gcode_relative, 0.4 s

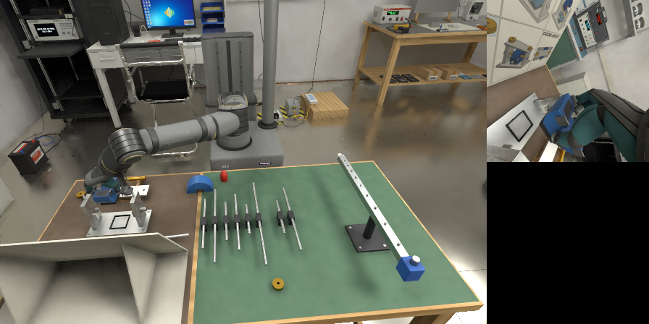R 453 -359 143, -36 -5 -93, 0 -100 5, 34, tips 13 15 105, 18 61 105, 4 62 105. Base. Camera 1023 -28 637, -80 5 -60, 8 100 -2

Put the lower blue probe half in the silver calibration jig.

G91 G1 X-5.9 Y-4.5 Z-28.2 A4.7 B6.7 C-0.6 S19.1
